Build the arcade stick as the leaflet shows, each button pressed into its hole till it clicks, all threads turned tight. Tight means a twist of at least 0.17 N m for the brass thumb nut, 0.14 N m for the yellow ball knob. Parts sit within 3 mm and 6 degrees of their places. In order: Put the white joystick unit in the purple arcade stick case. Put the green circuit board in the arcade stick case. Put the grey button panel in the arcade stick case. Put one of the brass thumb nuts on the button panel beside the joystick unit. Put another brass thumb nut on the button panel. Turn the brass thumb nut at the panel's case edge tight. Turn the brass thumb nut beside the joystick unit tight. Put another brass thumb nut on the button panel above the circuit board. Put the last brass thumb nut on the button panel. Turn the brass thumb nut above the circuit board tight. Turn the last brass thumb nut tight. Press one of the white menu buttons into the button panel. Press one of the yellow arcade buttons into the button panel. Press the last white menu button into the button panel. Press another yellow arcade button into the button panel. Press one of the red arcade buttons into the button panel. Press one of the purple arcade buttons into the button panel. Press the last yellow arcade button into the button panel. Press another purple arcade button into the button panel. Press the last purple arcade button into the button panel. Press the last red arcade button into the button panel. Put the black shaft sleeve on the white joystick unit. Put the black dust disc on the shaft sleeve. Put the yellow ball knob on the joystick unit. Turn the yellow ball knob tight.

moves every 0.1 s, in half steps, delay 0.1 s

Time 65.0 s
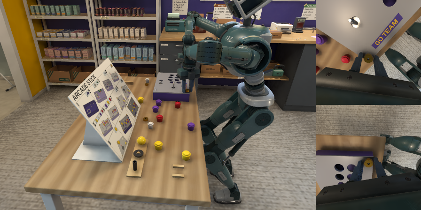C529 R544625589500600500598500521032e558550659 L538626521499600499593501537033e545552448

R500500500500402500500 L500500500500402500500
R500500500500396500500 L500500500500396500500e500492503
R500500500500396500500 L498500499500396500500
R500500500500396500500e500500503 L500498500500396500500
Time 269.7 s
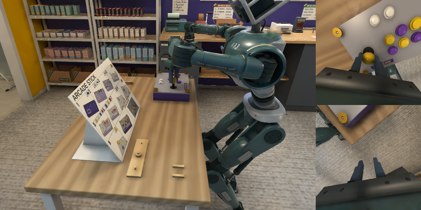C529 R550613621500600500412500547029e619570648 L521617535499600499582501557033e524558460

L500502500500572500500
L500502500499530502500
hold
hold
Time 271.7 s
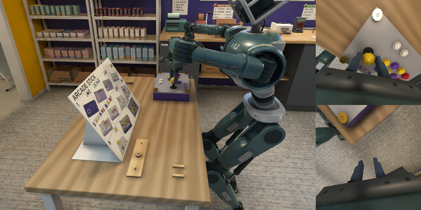C529 R550613621500600500412500547029e619570648 L520617535499600499445500584043e525553460

L500500500500394500500
L500500500500394500500e505482504
L500500500500394500500
L500500500502392501500
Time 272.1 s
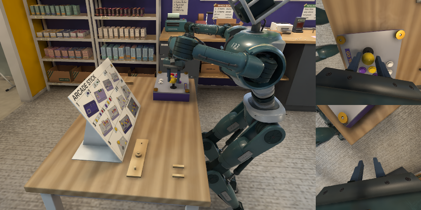C529 R550613621500600500412500547029e619570648 L520617535499600499402499520043e525550461

L500498500502392501500
L500498500500394500500
L502500501500394500500e508478506
L500500500500394500500
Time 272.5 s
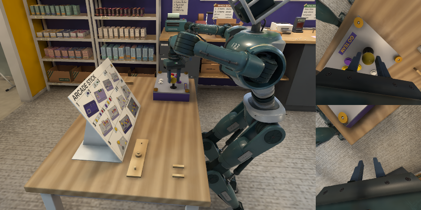C529 R550613621500600500412500547029e619570648 L520617535499600499417499444043e527546462

L500500500500394500500
L500500500500394500500
L500500500500394500500e511474509
L500500500500392500500
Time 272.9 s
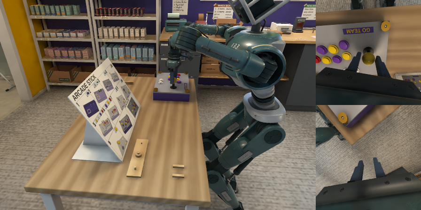C529 R550613621500600500412500547029e619570648 L521617535499600499482499402043e529542463

L499500502500392500500
L500500500500394500500
L500500500500396500500
L502500501500424500500
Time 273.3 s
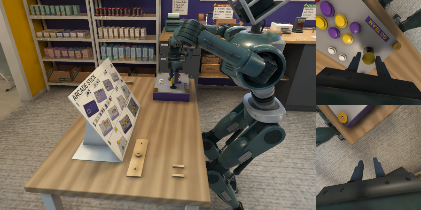C529 R550613621500600500412500547029e619571648 L520617535499600499557500418043e531536465

L500498500500462500500
L500500500500486500500
hold
L500500500
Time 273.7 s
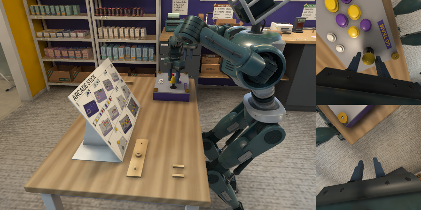C529 R550613621500600500412500547029e619571648 L521617535499600499571500430043e532535466

L500500500500502500460
L500500500500500500460
L500500500500500500460
L498500499500500500466
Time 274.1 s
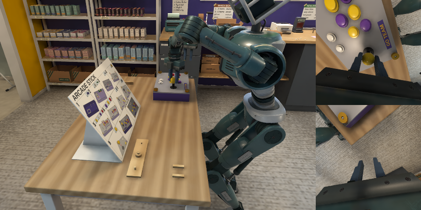C529 R550613621500600500412500547029e619571648 L521617535499600499571500430034e532535466

L498500499500504500500
L500500500500536500500
L500500500500578500500
L500500500500602500500
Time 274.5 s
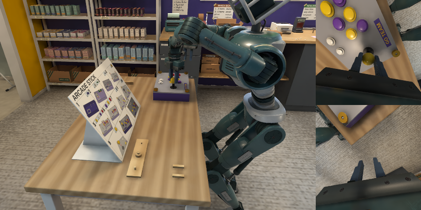C529 R550613621500600500412500547029e619571648 L521617535499600499548499412033e530537465

L498500499500608500500
L500500500500608500500
L500500500500606500500e492518494
L500500500502606501500
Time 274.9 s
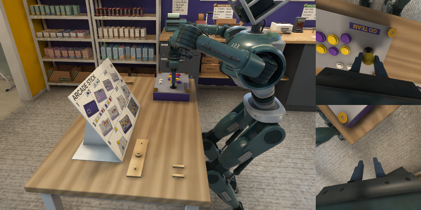C529 R550613621500600500412500547029e619571648 L521617535500600499471499404033e528543463

L500500500500608500500
L497500500500608500500
L497500500500608500500
L498502499502608501500
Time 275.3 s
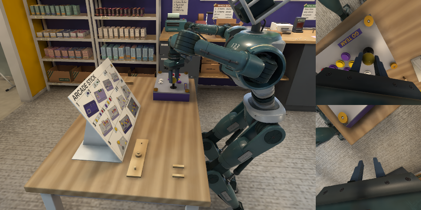C529 R550613621500600500412500547029e619570648 L521617535500600499411499454033e526548462

L500502500502608501500e495512496
L500500500499608502500
L499500502499608502500
L500500500500608500500
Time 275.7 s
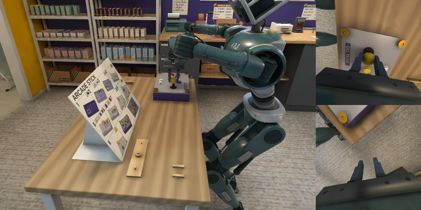C529 R550613621500600500412500547029e619570648 L521617535499600499405499532033e525551461

L500500500500608500500
L500500500500608500500
L500500500500608500500
L500502500500608500500
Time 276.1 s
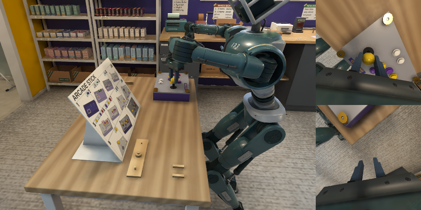C529 R550613621500600500412500547029e619570648 L521617535499600499458500591033e524555460

L500502500500608500500e499508502
L500502500500608500500
L500502500500608500500
L498502499500608500500
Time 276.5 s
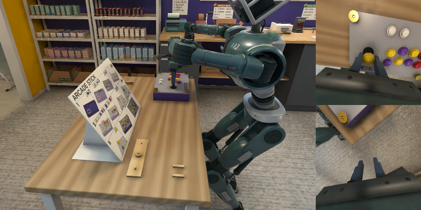C529 R550613621500600500412500547029e619570648 L521617535499600500536501593033e524557460

L498502499500608500500
L498502499500608500500
L498502499499604502500
L498502499499572502500
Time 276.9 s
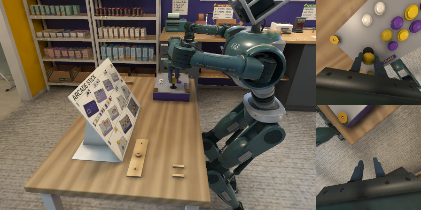C529 R550613621500600500412500547029e619570648 L521617535499600500592501540033e523560460

L498502499499530502500
hold
hold
L498502499500498500510
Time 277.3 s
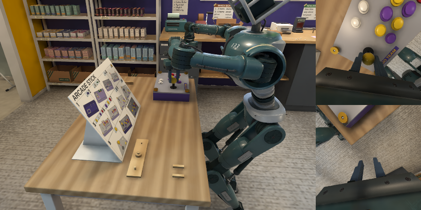C529 R550613621500600500412500547029e619570648 L521617535499600500596501527033e523560460

hold
hold
L500500500499500502500
L500498500499484502500
